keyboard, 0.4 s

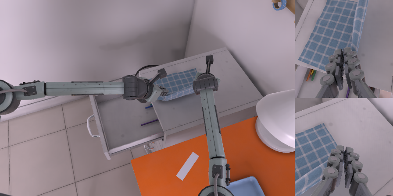R 240 735 554, 27 71 65, 92 1 -40, 3. L 57 733 492, 47 76 46, 70 0 -71, 2. Camera 962, -1 85 53, 100 1 0

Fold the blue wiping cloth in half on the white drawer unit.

R> d18 f50 s48 k5 e3 j2 z3 L> d18 f50 s50 e3 z2
